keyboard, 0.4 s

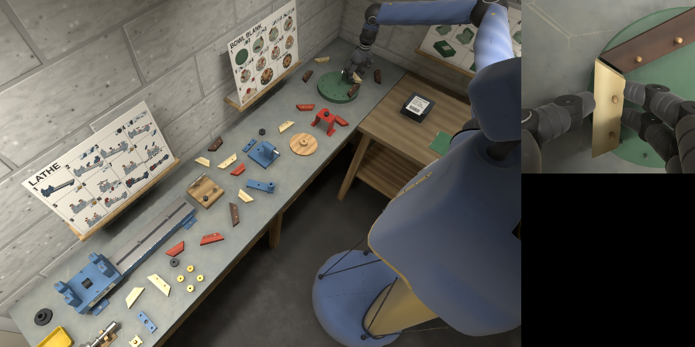R 515 1181 1379, 0 100 0, -92 0 -40, 23, tips 0 -23 175, 15 23 178, -15 23 177. Base. Camera 2106, 0 84 54, 100 0 0

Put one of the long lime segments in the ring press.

> a1 f4 w1 k1 x15
